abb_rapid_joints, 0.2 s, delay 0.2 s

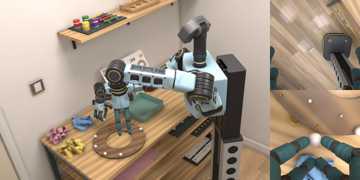R joints 47 14 -21 56 20 -92 -54, 616 -274 98, 13 -7 -99, 46 89 0, 15, tips 18 -15 131, 19 16 131, -19 7 131, -19 -6 132. L joints -17 140 28 77 -43 102 -78, 449 356 526, 0 0 -100, 0 -100 0, 112, tips 19 66 131, 19 -66 131, -19 -66 131, -19 66 131. Torso joints 772. Base. Camera 411 1299 1242, -2 -85 -53, -99 8 -10
T_ROB_R: MoveAbsJ [47.2,14.0,-20.9,55.8,19.8,-91.8,-54.4], vmax, fine, tool0;
T_ROB_R: g_MoveTo 14.6;
T_ROB_R: Set_thumb [18.5,-15.0,130.7];
T_ROB_R: Set_index [18.6,15.9,130.6];
T_ROB_R: Set_middle [-18.6,6.8,131.4];
T_ROB_R: Set_ring [-18.6,-6.2,131.5];
T_ROB_L: MoveAbsJ [-16.6,140.4,28.2,76.7,-43.4,101.8,-77.8], vmax, fine, tool0;
T_ROB_L: g_MoveTo 111.7;
T_ROB_L: Set_thumb [18.6,66.1,131.0];
T_ROB_L: Set_index [18.6,-66.1,131.0];
T_ROB_L: Set_middle [-18.6,-66.1,131.0];
T_ROB_L: Set_ring [-18.6,66.1,131.0];
Set_torso [772.4];
Set_base [0.0,0.0,0.0];

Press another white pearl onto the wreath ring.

T_ROB_R: MoveAbsJ [47.1,14.0,-20.9,55.9,19.8,-91.9,-54.4], vmax, fine, tool0;
T_ROB_R: g_MoveTo 0.0;
T_ROB_R: Set_thumb [18.5,-13.6,130.2];
T_ROB_R: Set_index [18.6,13.7,130.0];
T_ROB_R: Set_middle [-18.6,3.5,129.6];
T_ROB_R: Set_ring [-18.6,-2.8,130.1];
